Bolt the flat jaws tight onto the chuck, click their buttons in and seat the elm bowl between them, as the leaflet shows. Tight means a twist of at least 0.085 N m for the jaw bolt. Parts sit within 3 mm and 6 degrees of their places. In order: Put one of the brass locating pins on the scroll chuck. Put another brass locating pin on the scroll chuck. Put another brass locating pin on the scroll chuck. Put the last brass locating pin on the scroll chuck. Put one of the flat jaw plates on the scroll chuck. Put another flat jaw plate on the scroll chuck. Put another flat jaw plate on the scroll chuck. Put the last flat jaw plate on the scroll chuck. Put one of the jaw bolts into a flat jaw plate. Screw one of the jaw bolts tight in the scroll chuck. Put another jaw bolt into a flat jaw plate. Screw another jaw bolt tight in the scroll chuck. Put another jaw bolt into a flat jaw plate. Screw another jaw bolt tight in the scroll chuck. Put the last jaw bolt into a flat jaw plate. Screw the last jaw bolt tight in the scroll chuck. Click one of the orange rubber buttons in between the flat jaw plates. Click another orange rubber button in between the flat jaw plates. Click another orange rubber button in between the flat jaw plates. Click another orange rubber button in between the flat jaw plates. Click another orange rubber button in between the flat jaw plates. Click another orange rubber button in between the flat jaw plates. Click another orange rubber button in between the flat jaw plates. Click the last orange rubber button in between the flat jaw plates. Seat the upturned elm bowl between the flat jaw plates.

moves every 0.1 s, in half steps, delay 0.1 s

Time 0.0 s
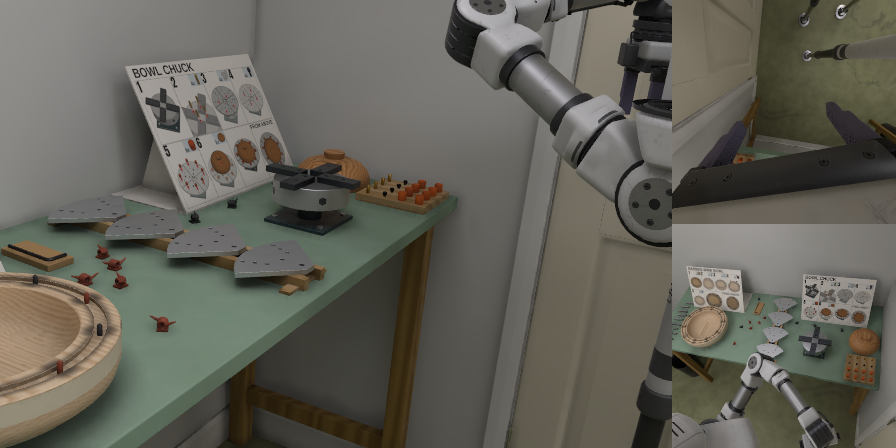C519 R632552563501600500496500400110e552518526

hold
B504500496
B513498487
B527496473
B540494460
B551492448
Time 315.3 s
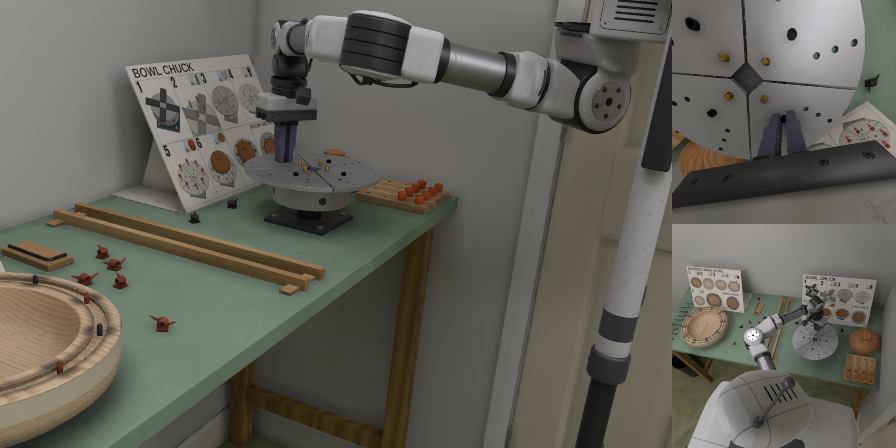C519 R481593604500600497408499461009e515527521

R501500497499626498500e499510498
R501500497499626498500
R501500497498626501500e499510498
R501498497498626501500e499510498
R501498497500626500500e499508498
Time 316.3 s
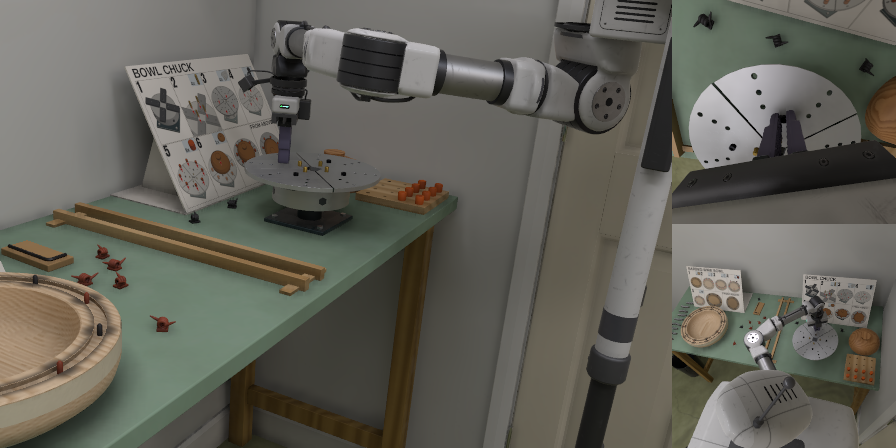C519 R481593604500600497526503597009e514533521

R501498497499626498500e499510498
R501498497499618498500
R501498497499576498500e500500500
R501498497500532500500
hold
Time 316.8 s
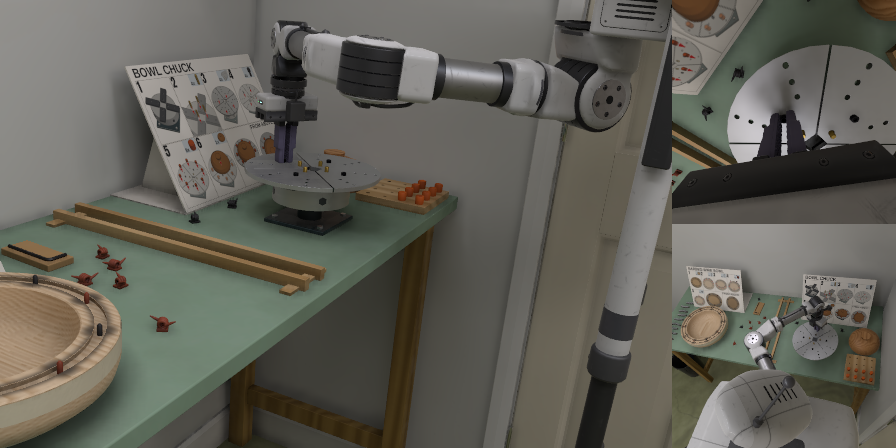C519 R481593603500600498587501549009e514534521

hold
R501498497497498499514
R501498497497498499506
hold
R501498497500498500500
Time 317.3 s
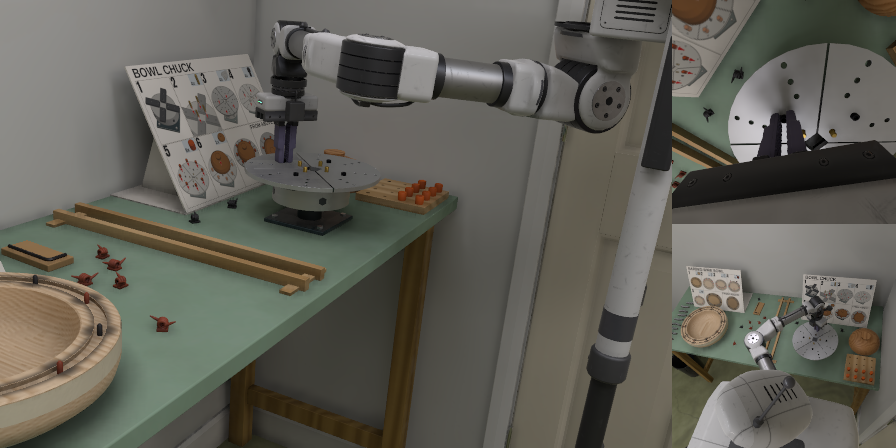C519 R481593603500600497587501549009e514534521

hold
hold
R499500503500492500500
R499500503500450500500
R500500500500404500500e499496503
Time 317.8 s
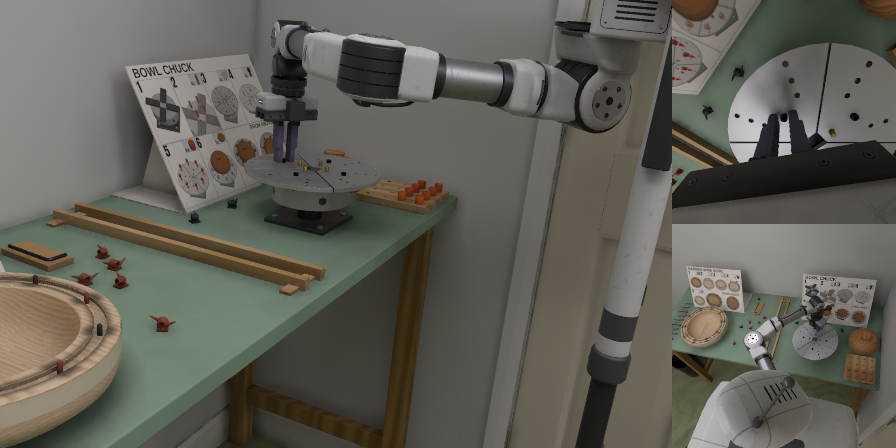C519 R482592603500600497580501560015e514534521

R500500500500380500500e502486499
R500500500501374502500
R500500500500374500500e502490499
R500500500500374500500
R500500500500374500500e501486502
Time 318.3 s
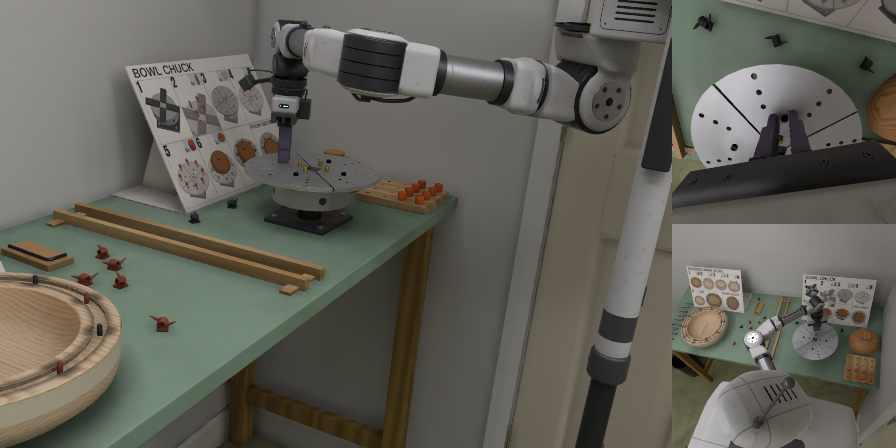C519 R481592603501600497484503599015e514532521

R500500500501372502500
R500500500501372502500e502486499
R502500499500374500500
R500500500500374500500e500488504
R500500500500374500500
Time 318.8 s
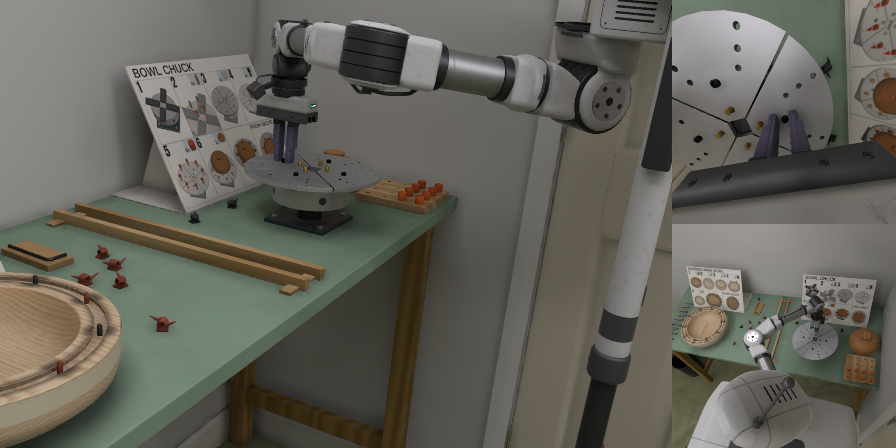C519 R482592603500600497404501528015e515529521

R500500500500374500500e502482504
R500500500500374500500
R500500500500372500500e502482504
R500500500501372502500
R500498500501374502500e503482501
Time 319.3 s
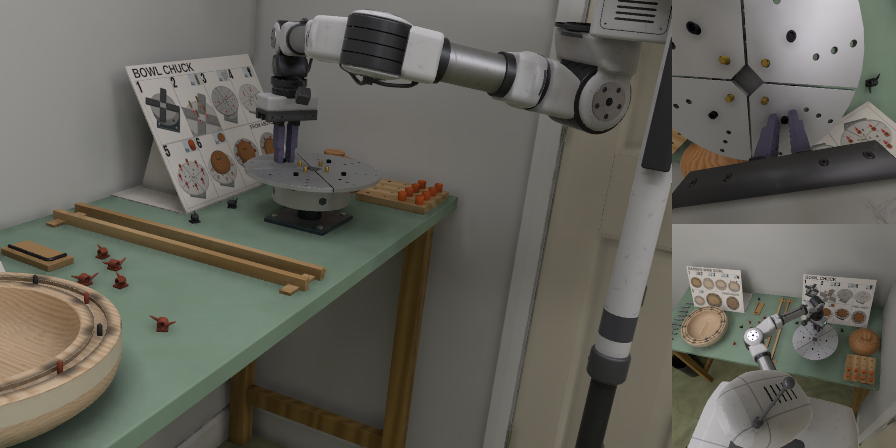C519 R482593603500600497433498426015e515525522

R500500500500374500500
R500500500500374500500e503480505
R500500500500374500500
R500498500501374502500e505476504
R500500500501374502500
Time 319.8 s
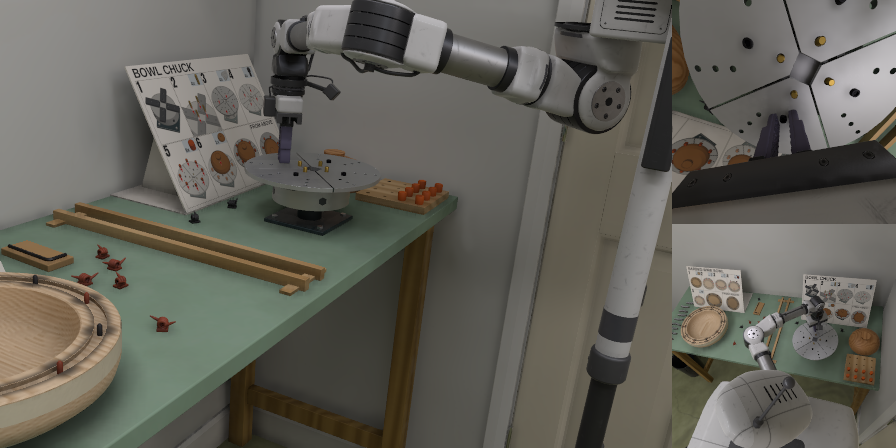C519 R482592603501600497537497407015e516521523

R498500501501374502500e505476504
R500502500502374499500
R500500500503372501500e506474506
R500500500501382502500
R501498502500424500500
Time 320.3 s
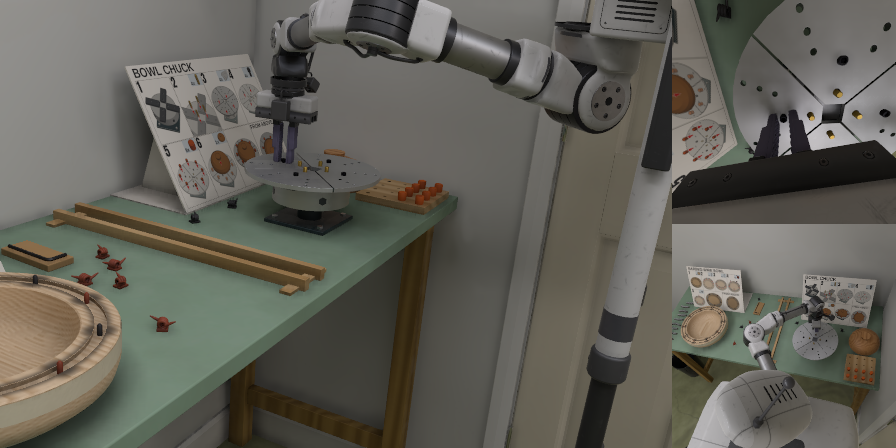C519 R481593603500600497600500491015e517515524

R501500502500468500500
hold
hold
R499500498500502500485
hold
R500500500
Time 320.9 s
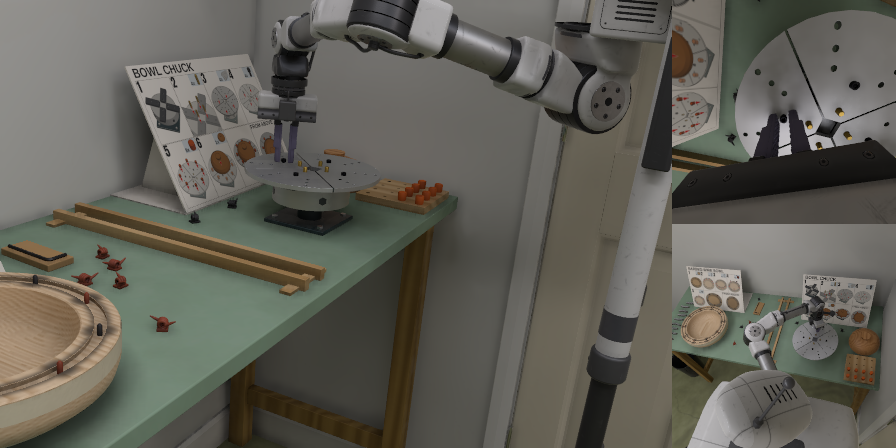C519 R481593603500600497600500505015e517515524

hold
hold
hold
R500500500500508500500
R500500500499550498500e499506498
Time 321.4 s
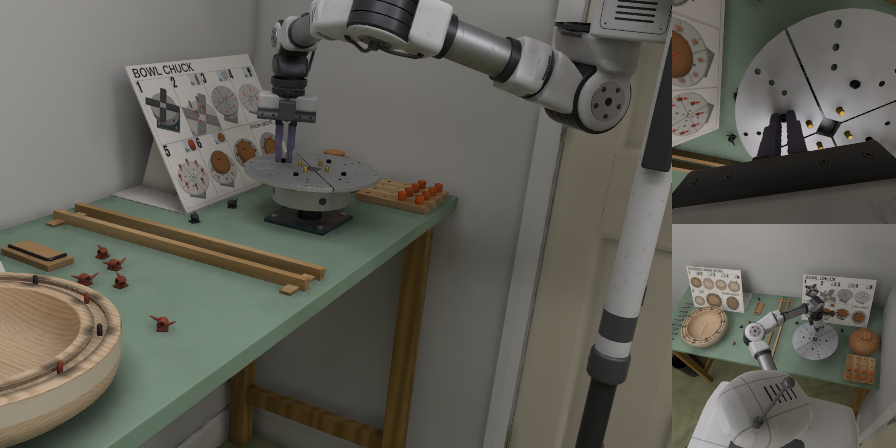C519 R481593603500600497600500504009e517515524

R500500500499594498500
R500500500499620498500e496520493
R503500501499626498500
R503500501499626498500e496520493
R502500499499626498500
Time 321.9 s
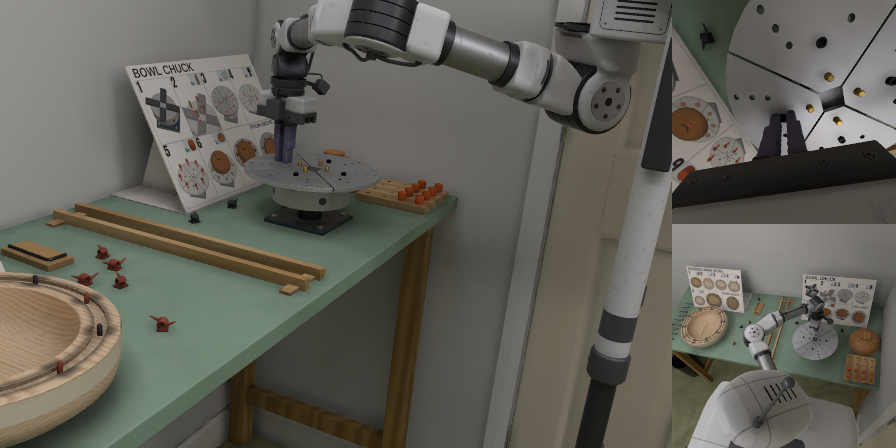C519 R481593603500600497567498426009e516520523

R502500499499626498500e497520495
R502500499499626498500
R504500498499626498500e498514496
R504500498499626498500
R504500498499628498500e498514496
